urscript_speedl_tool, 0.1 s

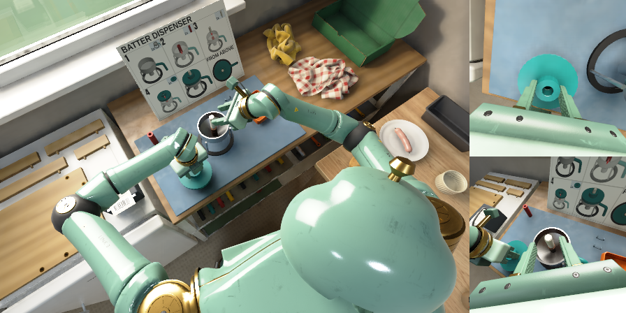R -61 680 433, -69 68 24, 33 -1 94, 45. L -154 817 296, 0 100 0, 76 0 65, 42. Base. Camera 877, -2 92 39, 100 2 0

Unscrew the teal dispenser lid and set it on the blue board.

speedl(in_tool([-0.026, 0.000, 0.133, 0.02, -0.01, -0.02]), a=5) # right
rq_move(151) # right
speedl(in_tool([-0.002, 0.002, 0.051, 0.00, 0.00, 0.00]), a=5) # left
rq_move(180) # left
set_base([0.000, 0.000, 0.00])
